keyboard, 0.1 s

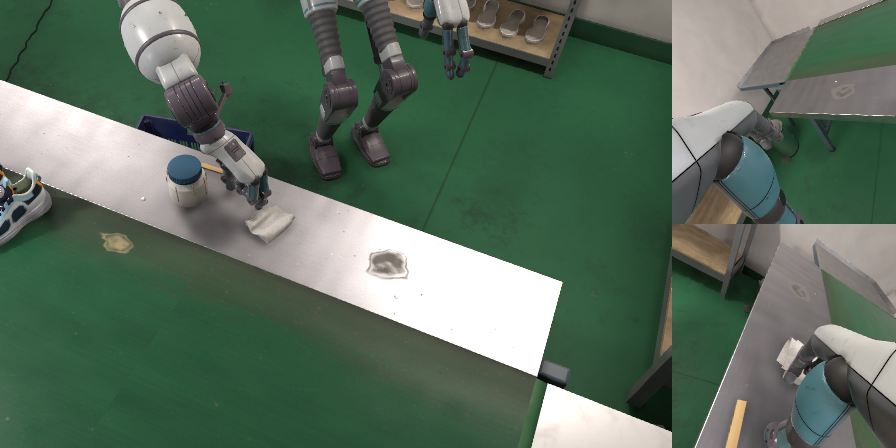R -156 1170 957, -6 100 3, 80 6 -60, 38, tips 21 17 153, 21 98 154, 9 54 93. L 259 944 1185, 0 100 0, -37 0 93, 119, tips 22 14 152, 30 -130 154, 6 -130 154. Camera 1997, 3 80 60, 100 -4 0

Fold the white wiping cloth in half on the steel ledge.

R> r5 x8 thumb 0 4 0 index 0 -4 0
